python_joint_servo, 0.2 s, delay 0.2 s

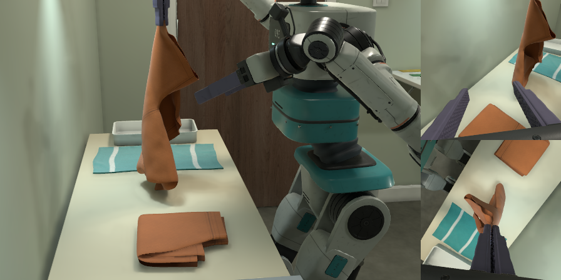R joints 129 2 -93 55 -56 110 -57, 449 -3 1219, 0 -1 -100, 90 43 0, 3. L joints 148 124 -110 129 -63 77 -27, 359 333 1106, 62 -62 -47, -71 -71 0, 81. Torso joints 343. Base. Camera 512 1385 1344, -13 -94 -30, -99 13 0
right.servo_j([2.258, 0.031, -1.622, 0.966, -0.969, 1.927, -0.989])
right.gripper.move(0.003)
left.servo_j([2.578, 2.160, -1.927, 2.250, -1.101, 1.349, -0.470])
left.gripper.move(0.081)
torso.move(0.343)
base.move(0.000, 0.000, 0.000)

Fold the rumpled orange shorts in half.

right.servo_j([2.289, 0.044, -1.688, 0.997, -0.913, 1.887, -1.072])
right.gripper.move(0.001)
left.servo_j([2.578, 2.163, -1.927, 2.251, -1.102, 1.349, -0.471])
torso.move(0.344)
